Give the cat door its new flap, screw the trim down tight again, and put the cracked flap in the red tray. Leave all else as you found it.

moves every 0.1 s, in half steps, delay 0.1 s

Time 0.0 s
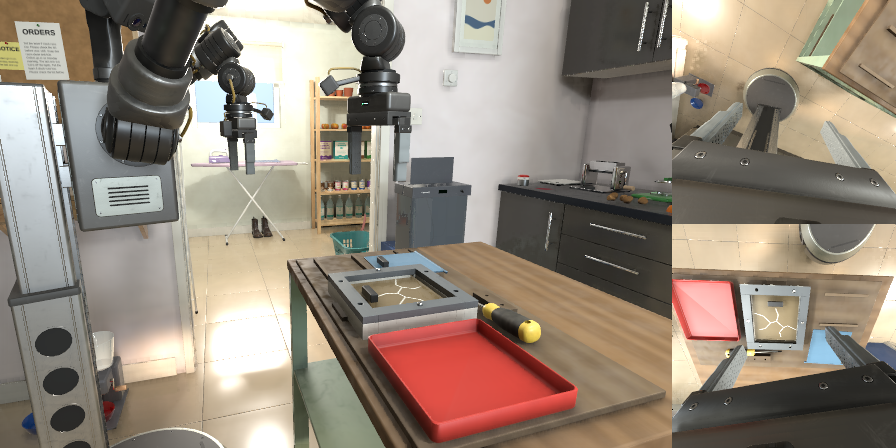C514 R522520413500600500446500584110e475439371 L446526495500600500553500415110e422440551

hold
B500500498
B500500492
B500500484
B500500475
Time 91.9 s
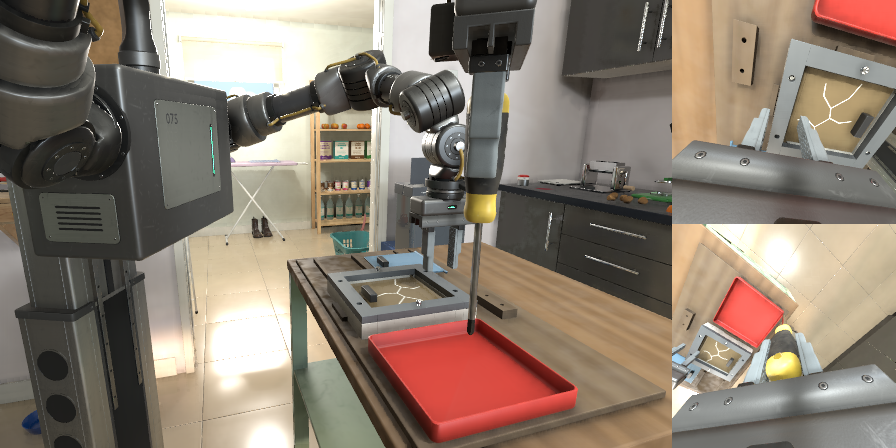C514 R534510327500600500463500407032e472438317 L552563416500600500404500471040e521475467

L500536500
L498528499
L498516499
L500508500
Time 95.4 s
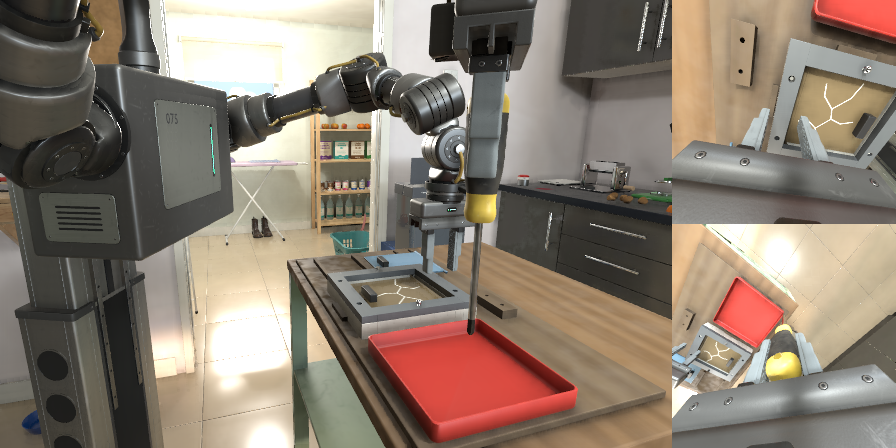C514 R534509326500600500463500407032e472438317 L552563416500600500404500471040e522476467

L499512502
L499520502
L500526500e503512499
L500528500e503512499
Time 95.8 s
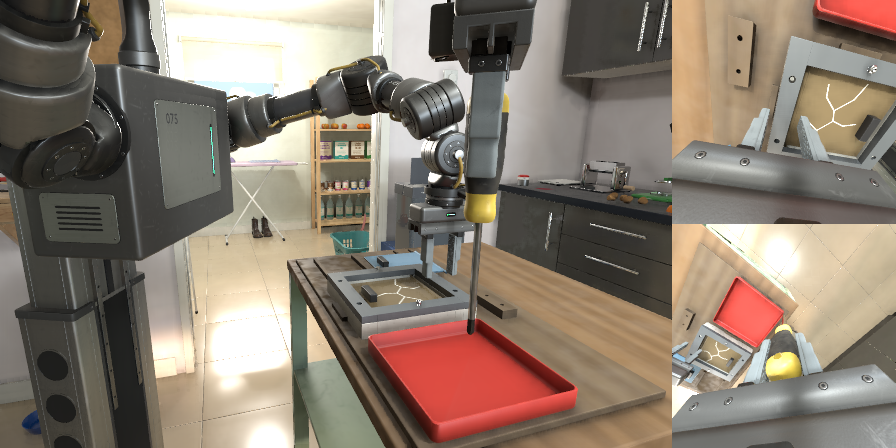C514 R534509327500600500463500407032e472438317 L552566416500600500404500471040e522477467

L500524500
L500516500
L499508502
hold
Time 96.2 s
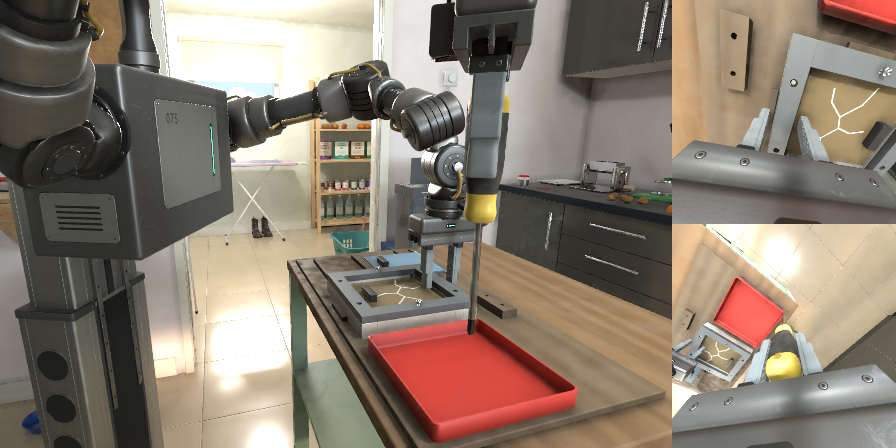C514 R534510326500600500463500407032e472438317 L552570416500600500404500471040e523480466

hold
hold
L500500500500500500460
hold
hold
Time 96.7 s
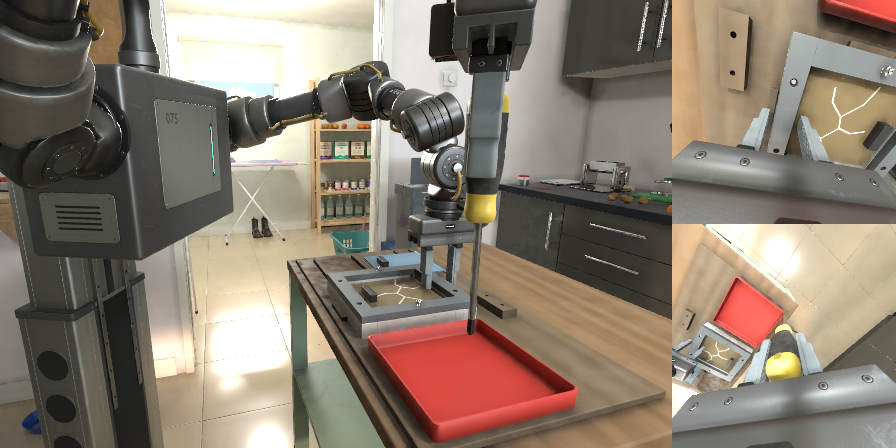C514 R534510326500600500463500407032e472438317 L552570416500600500404500471040e523480467

hold
hold
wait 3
L500496500
L500492500
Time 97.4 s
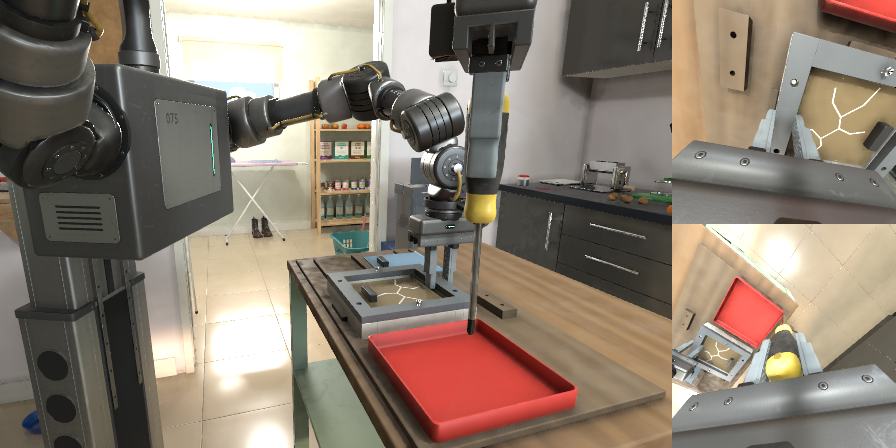C514 R534510327500600500463500407032e472438317 L552570416500600500404500471024e523480467

L500486500
L498482499
L497482501
L497484501
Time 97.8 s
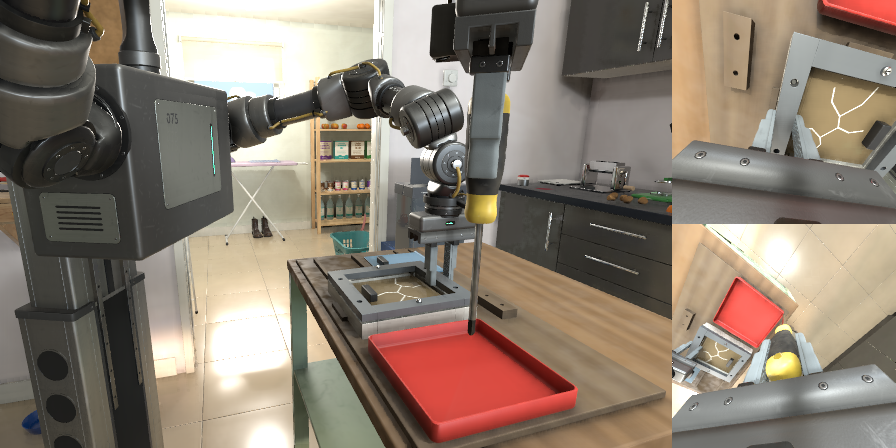C514 R534510326500600500463500407032e472438317 L552568416501600501404501471024e522479467

L497486501
L497490501498500505500
hold
hold
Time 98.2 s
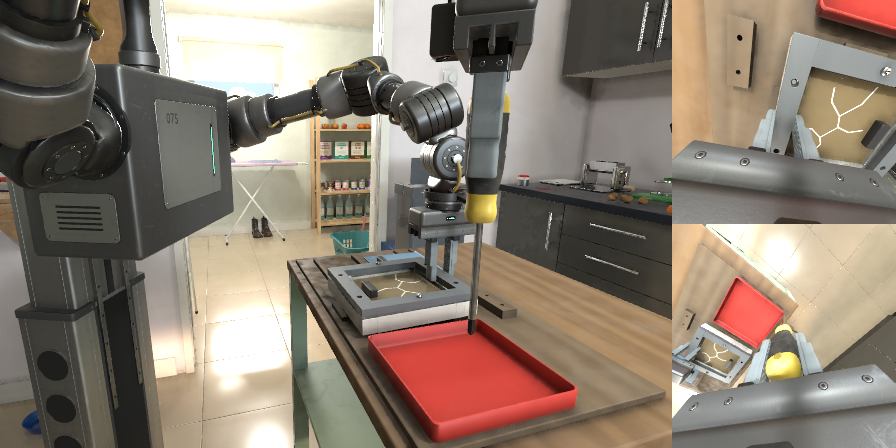C514 R534510326500600500463500407032e472438317 L552567416501600500404501471024e522478467

hold
hold
hold
L496496500498500505500
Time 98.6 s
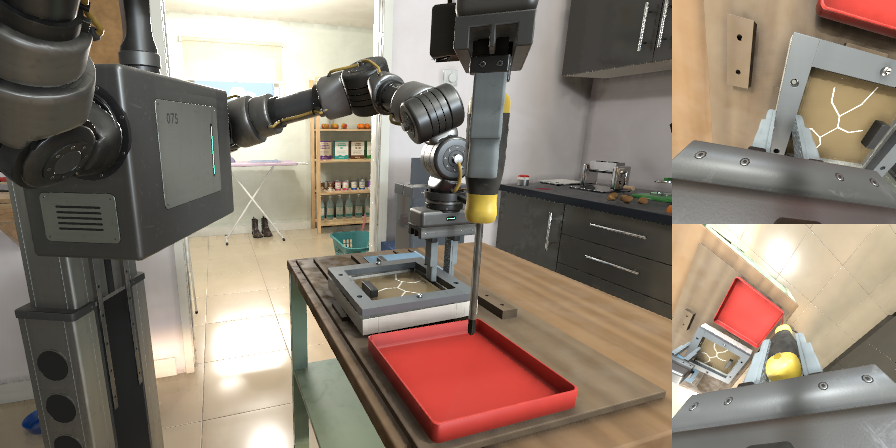C514 R534510326500600500463500407032e472438317 L553567416501600500404501471024e522478467

hold
R499498502
hold
L496494500
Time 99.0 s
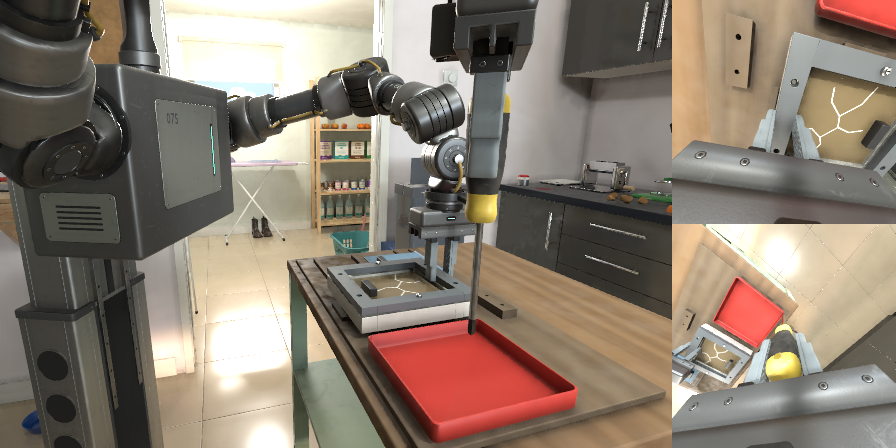C514 R534509327500600500463500407032e472438317 L552567416500600499404499471024e522478467

hold
hold
hold
L497500501
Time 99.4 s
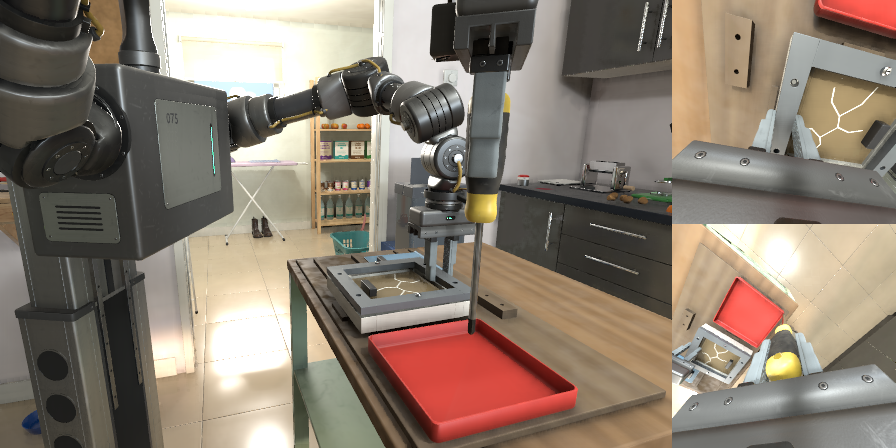C514 R534509327500600500463500407032e472438317 L552567416500600499404500471024e522478468

L497502501
L497508501
L498512499
L498512499499500502500
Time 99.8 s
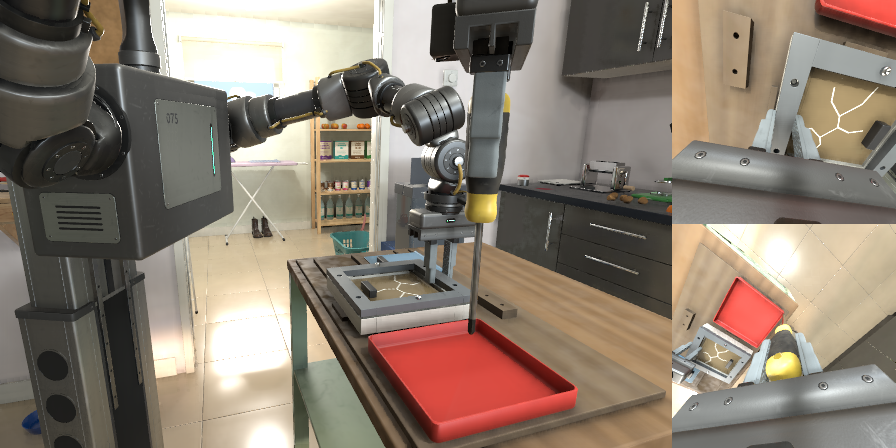C514 R534509327500600500463500407032e472438317 L552568416499600499404499471024e522479467

L500510500
hold
hold
hold
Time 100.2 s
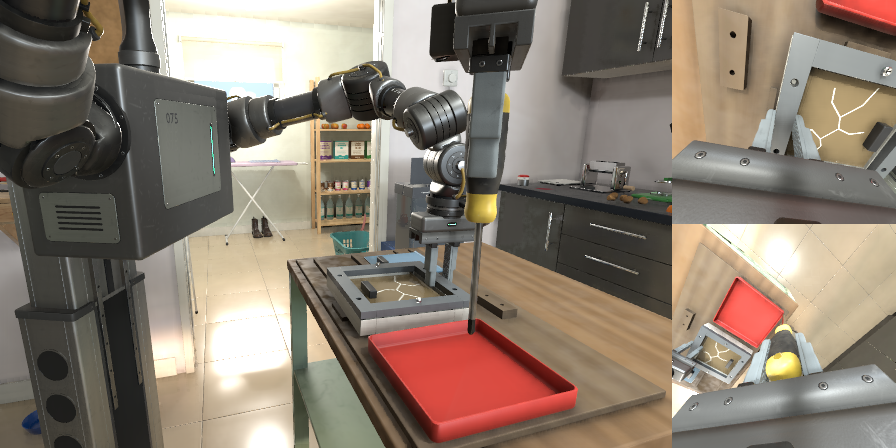C514 R534509327500600500463500407032e472438317 L552569416497600500404497471024e522480466

L499494502
L499486502
L501486503
L502490501
L502494501
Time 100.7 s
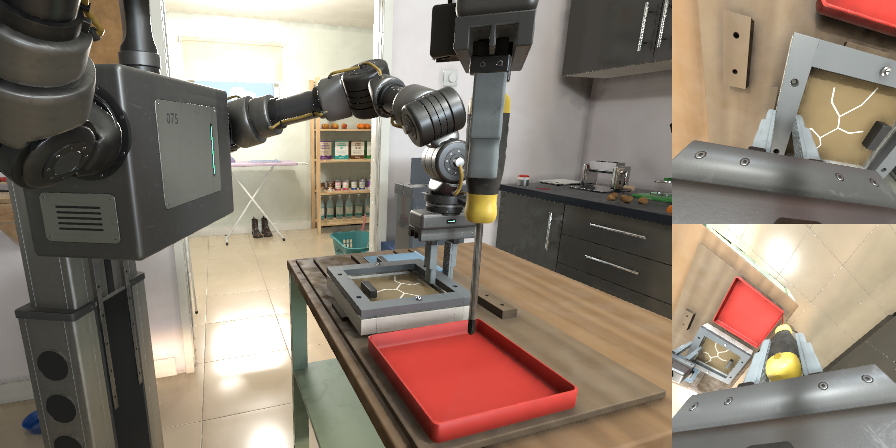C514 R534510327500600500463500407032e472438317 L552568416499600500404499471024e522479467

L500498500
L497504501
L497508501
L497510501
